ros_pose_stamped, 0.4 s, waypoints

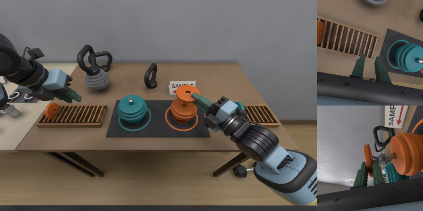R 511 -127 932, 78 62 -2, -1 -2 -100, 13. L 507 297 933, 29 -14 -95, 5 -99 16, 24. Base. Head 0 50. Camera 209 0 1252, 64 0 -77, 0 -100 0
right_pose: {position: {x: 0.5106, y: -0.1268, z: 0.9317}, orientation: {x: -0.644, y: 0.308, z: -0.308, w: 0.629}}
right_gripper: {position: 0.0129}
left_pose: {position: {x: 0.5074, y: 0.2968, z: 0.9333}, orientation: {x: 0.986, y: 0.036, z: 0.144, w: 0.077}}
left_gripper: {position: 0.0239}
base: {forward: 0.0000, left: 0.0000, turn_left: 0.000}
head: {pan: 0.001, tilt: 0.871}

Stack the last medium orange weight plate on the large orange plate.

right_pose: {position: {x: 0.5098, y: -0.1224, z: 0.9277}, orientation: {x: -0.638, y: 0.308, z: -0.309, w: 0.634}}
right_gripper: {position: 0.0000}
left_pose: {position: {x: 0.5178, y: 0.4377, z: 0.9229}, orientation: {x: 0.993, y: 0.001, z: 0.122, w: 0.003}}
base: {forward: -0.0001, left: -0.0001, turn_left: 0.000}
